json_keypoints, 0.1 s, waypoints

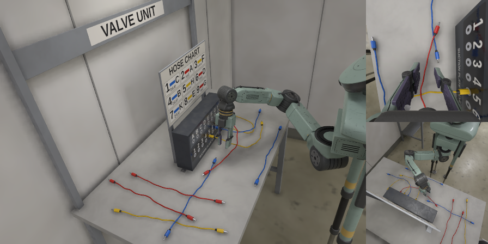R 675 21 114, 1 20 -98, 100 -9 0, 33. Base. Camera 267 990 934, 46 -70 -54, -87 -48 -11
{"arm": {"points": [673.5, -3.6, 231.2, 648.6, 23.0, 113.8, 701.8, 18.3, 113.6]}, "base": [0.0, 0.0, 0.000]}

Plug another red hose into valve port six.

{"arm": {"points": [669.5, 102.3, 217.6, 633.4, 102.8, 100.1, 673.5, 138.2, 100.1]}, "base": [0.1, -0.4, 0.000]}
